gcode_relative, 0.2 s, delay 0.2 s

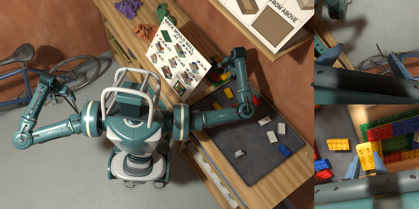R 406 -505 90, 0 1 -100, 84 54 1, 31. L 200 423 118, 0 0 -100, 0 100 0, 110. Base. Camera -377 -117 1320, 42 2 -91, 4 -100 0

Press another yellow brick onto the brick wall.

T1 G91 G1 X46.3 Y15.1 Z1.3 A-0.1 B0.0 C0.3 S22.6
